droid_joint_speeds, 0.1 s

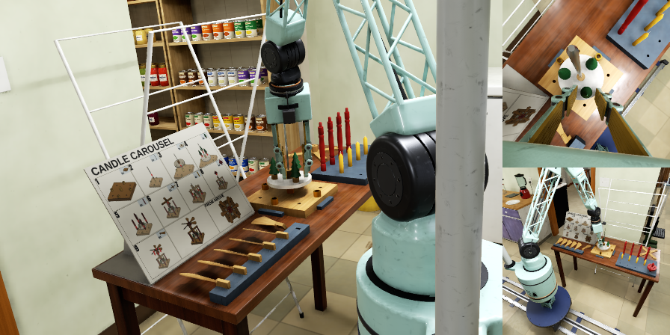R joints 50 26 129 -19 15 40, 409 -502 114, 5 -19 -98, -95 -30 1, 48. Torso joints 24. Base. Camera -14 801 579, 37 -87 -31, -93 -36 -11

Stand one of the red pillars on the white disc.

[0.02, -0.29, -0.04, 0.28, 0.30, -0.31, 0.73, 0.000, 0.000, 0.000, 0.00]
